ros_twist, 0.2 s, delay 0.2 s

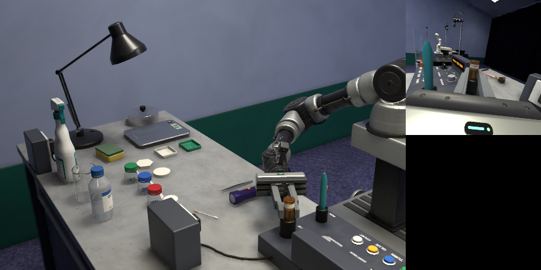R 548 139 112, 53 85 3, 85 -53 0, 25. Camera 1212 888 740, -46 -79 -39, -86 52 -4

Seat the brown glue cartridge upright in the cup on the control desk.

twist: {linear: {x: 0.000, y: 0.000, z: 0.000}, angular: {x: 0.00, y: 0.00, z: 0.00}}
gripper: {position: 0.050}
